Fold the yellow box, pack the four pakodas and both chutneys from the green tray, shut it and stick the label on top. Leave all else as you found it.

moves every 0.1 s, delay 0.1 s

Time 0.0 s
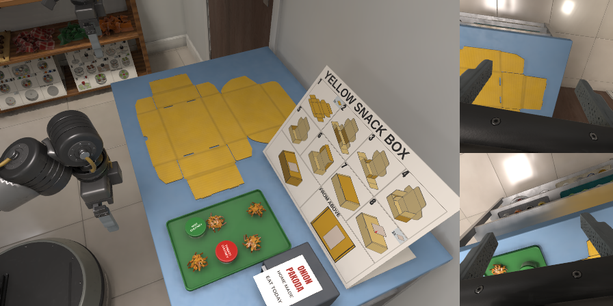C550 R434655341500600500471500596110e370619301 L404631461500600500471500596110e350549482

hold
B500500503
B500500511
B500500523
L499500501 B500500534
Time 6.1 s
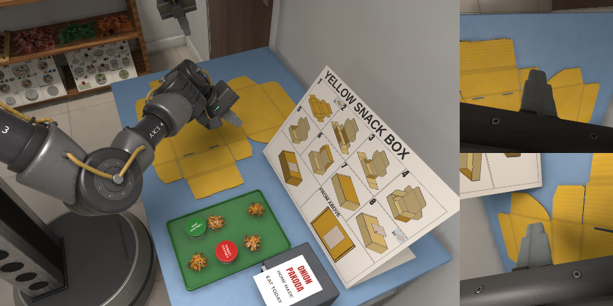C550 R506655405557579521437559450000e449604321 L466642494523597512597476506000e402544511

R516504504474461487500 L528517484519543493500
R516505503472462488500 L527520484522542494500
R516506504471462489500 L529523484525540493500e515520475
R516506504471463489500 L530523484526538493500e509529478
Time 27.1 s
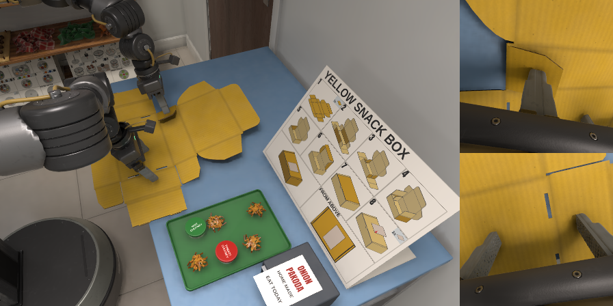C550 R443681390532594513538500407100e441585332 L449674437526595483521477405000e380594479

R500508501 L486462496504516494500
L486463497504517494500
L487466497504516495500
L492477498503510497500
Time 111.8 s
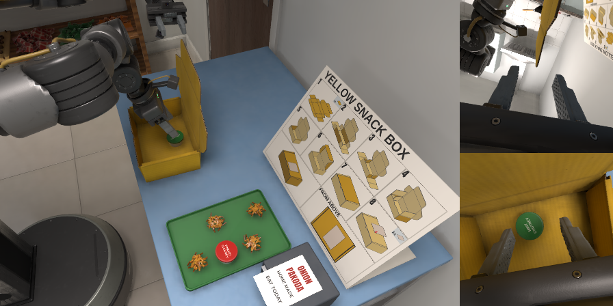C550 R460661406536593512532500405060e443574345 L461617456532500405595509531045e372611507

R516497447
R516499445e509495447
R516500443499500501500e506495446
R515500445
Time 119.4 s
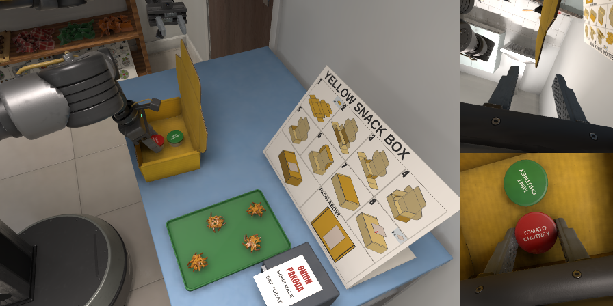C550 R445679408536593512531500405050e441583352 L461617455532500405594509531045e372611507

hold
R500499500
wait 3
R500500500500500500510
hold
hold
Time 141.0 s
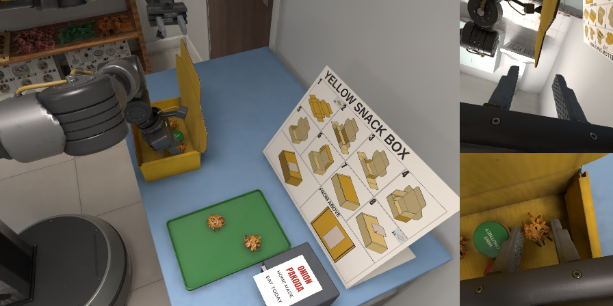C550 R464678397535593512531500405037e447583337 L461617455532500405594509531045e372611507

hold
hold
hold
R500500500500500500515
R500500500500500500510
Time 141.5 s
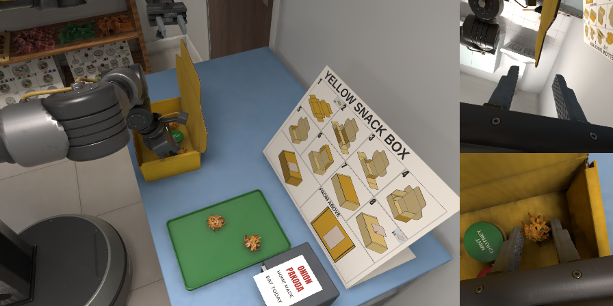C550 R464680397536593512531500405037e447585336 L461617455532500405594509531045e372611507

hold
hold
hold
hold
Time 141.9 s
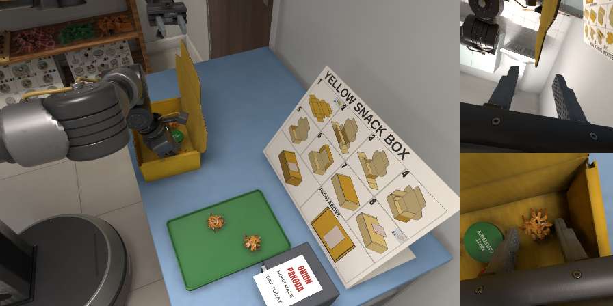C550 R464680397536593512531500405047e447585337 L461617455532500405594509531045e372611507

R499488499
R499465499
R499448496e498460492
R499447491500501500500
R502461479500506500500
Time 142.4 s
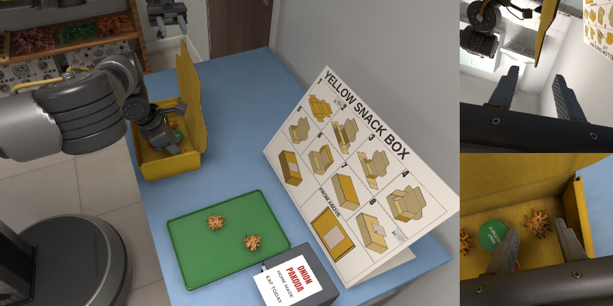C550 R464669396536593512531501405047e447577335 L461617456532500405594509531045e372611507

R509479463500512501500
R514493449499516502500
R516499443499518501500e504494462
R518500443500518501500e500486465
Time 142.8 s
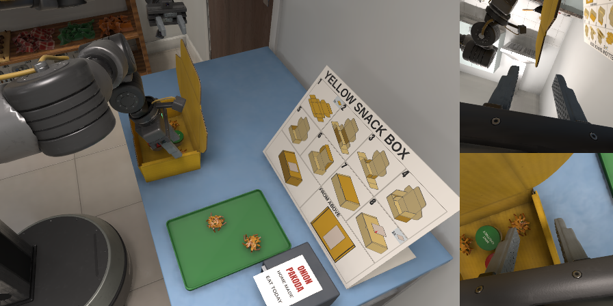C550 R466659384536593507518501402047e448569324 L461617456532500405594509531045e372611507

R520502444500518501500e499488466
R525503447500516503500
R530505452501513507500
R537506458502510509500
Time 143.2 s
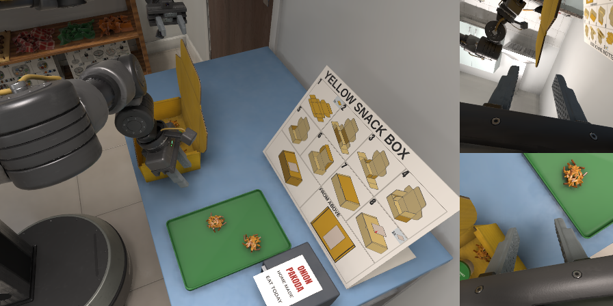C550 R475659362535594499494501400047e448566310 L461617456532500405594509531045e372611507

R542507461502509510500
R542507465502508510500
R543506467502508511500
R543505468502508510500
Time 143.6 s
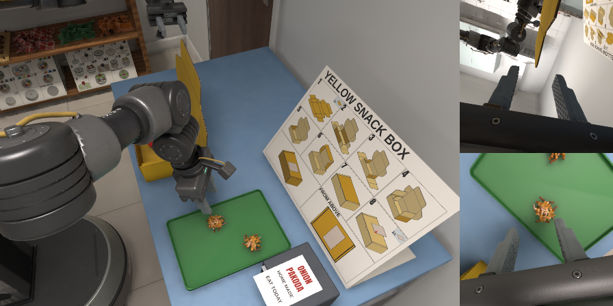C550 R490662346522598497481502402047e448570299 L461617455532500405594509532045e372611507

R542506468502508510500
R539510470502508508500
R531519477502506507500
R522523485501504504500
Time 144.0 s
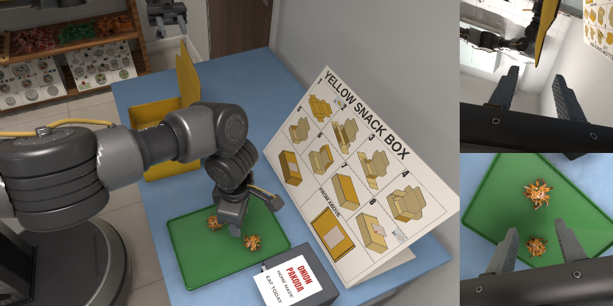C550 R507665334507600499470501404047e450577306 L461617455532500405594509532045e372611507

R511516493
R504505498
hold
hold
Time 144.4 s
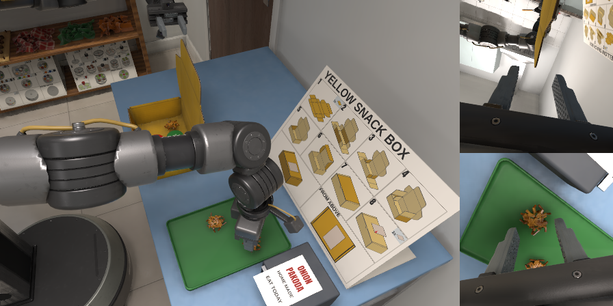C550 R512671330503600500467501406047e451586315 L461617456532500405594509531045e372611507

hold
hold
hold
R500500501
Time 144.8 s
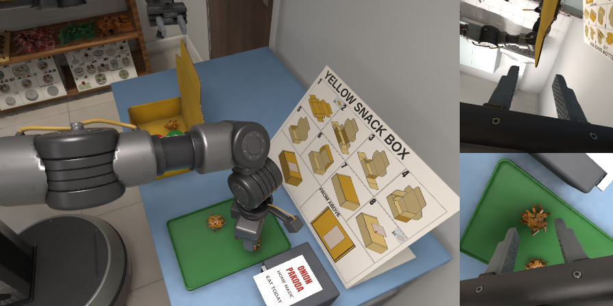C550 R512671330504600500467501406047e451585315 L461617455532500405594509531045e372611507

hold
hold
hold
R500500500500500500516
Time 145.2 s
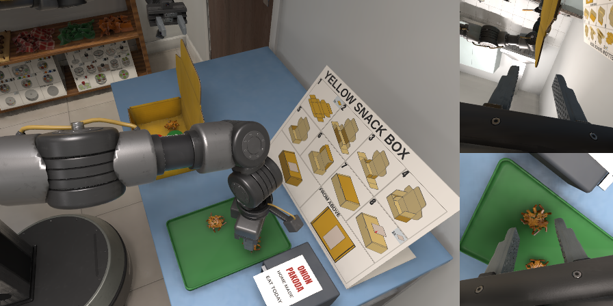C550 R513671330504600499467501406047e451586316 L461617455532500405594509531045e372611507

hold
hold
hold
hold
hold
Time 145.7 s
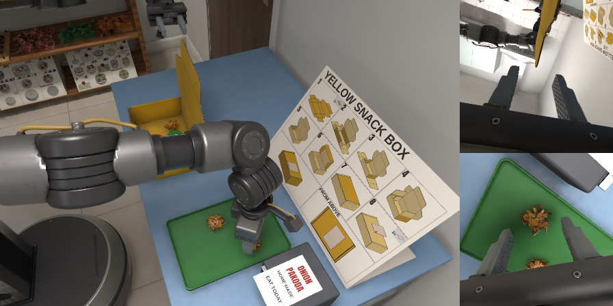C550 R513671330504600499467501406063e451586316 L461617455532500405594509531045e372611507

R500505500
R502517500
R503526501
R502528501
R501521501
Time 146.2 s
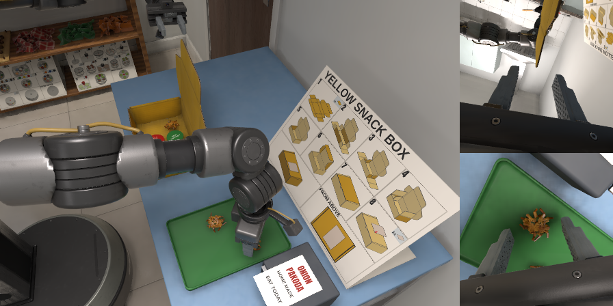C550 R513677330503600499467501406063e450591319 L461617455532500405594509531045e372611507

R500512499
hold
hold
R500502500
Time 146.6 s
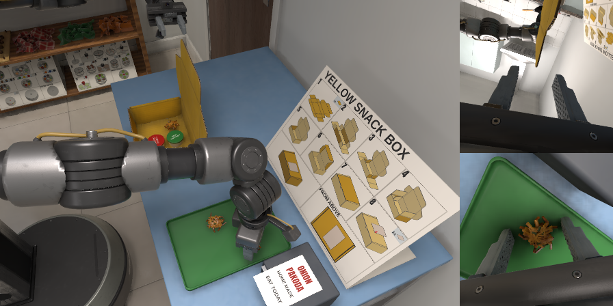C550 R513682331504600499467500406063e450595320 L461617456532500405594509531045e372611507

R500502500500500500497
hold
hold
R500502500500500500497
hold
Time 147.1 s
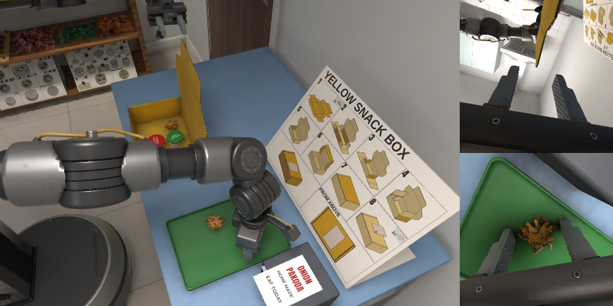C550 R513682331504600499467500406060e450595320 L461617455532500405594509531045e372611507

R500502500501500500497
hold
R500502500500500500497
hold
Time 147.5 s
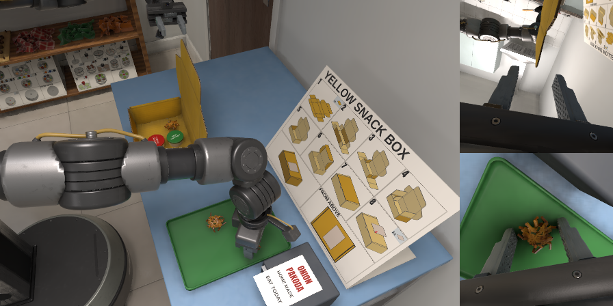C550 R513682331504600500467501406055e450595320 L461617455532500405595509531045e372611507

R500502500500500500497
hold
R500502500500500500497
hold
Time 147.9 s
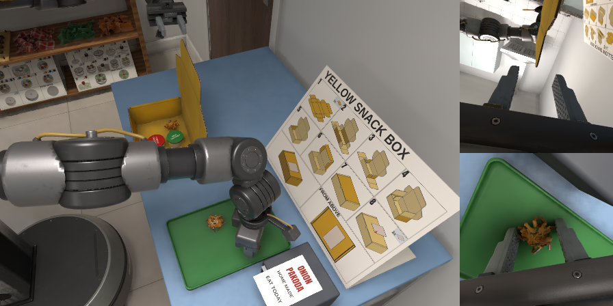C550 R513682331504600499467500406049e450595320 L461617455532500405594509531045e372611507

hold
R500502500501500500497
hold
hold
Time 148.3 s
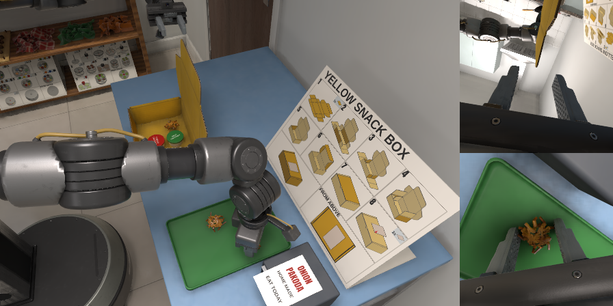C550 R513682331504600499467501406045e450595320 L461617455532500405594509531045e372611507

R500492500
R501482500500500500497
R502473500500500500496
R500474500
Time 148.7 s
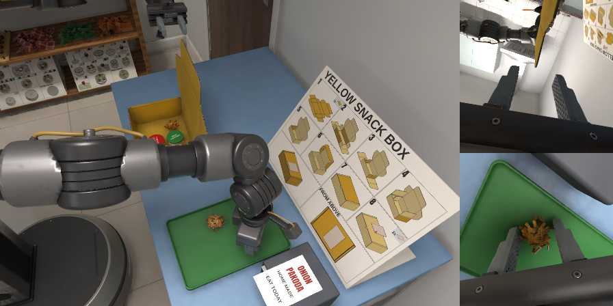C550 R514678331504600499467501406043e450592319 L461617455532500405594509531045e372611507

R499484500
R500493499
hold
R500500500500500500497
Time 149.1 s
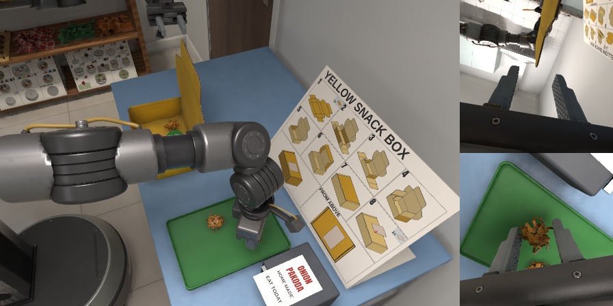C550 R513672331504600499467501406042e450588318 L461617455532500405594509531045e372611507

R500500500500500500496
R500500500500500500508
hold
R500500500500500500508
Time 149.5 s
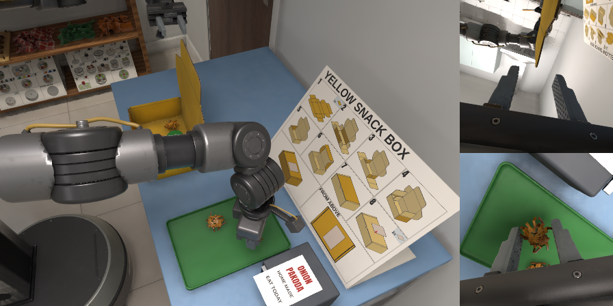C550 R513672331503600499467501406039e450588318 L461617455532500405594509531045e372611507

R494498503500498499500
R483492511500494497509
R475484518500490495500
R470480523500487493500e496476455
